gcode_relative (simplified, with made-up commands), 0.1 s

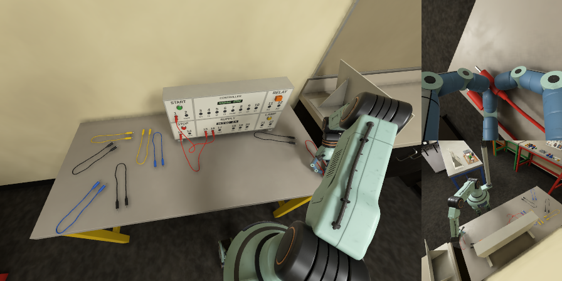R 282 -412 15, -58 3 -82, 82 -3 -58, 10, tips 0 -12 131, 12 6 132, -12 5 132. Base. Head -9 54. Camera 40 199 762, 58 -9 -81, -15 -99 0

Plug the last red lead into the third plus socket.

G91 G1 X-0.1 Y-0.5 Z5.9 A0.0 B0.0 C0.0 S0.0
